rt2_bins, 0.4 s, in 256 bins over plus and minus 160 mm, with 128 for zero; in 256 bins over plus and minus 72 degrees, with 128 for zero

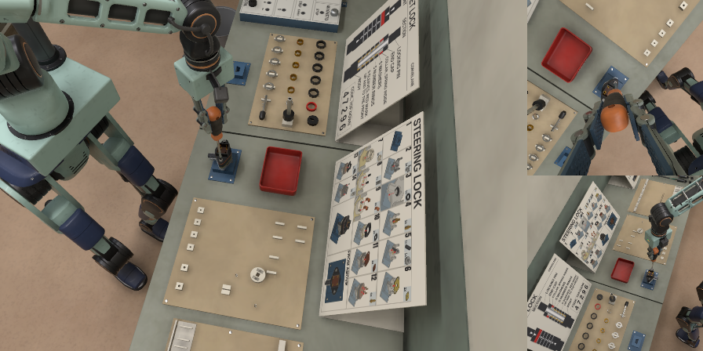R 395 173 1047, 0 0 -100, -33 -95 0, 31. Base. Camera 762 -244 1768, -24 42 -87, 87 50 0

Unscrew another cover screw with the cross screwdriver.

0 128 127 133 128 128 185 215 128 128 128
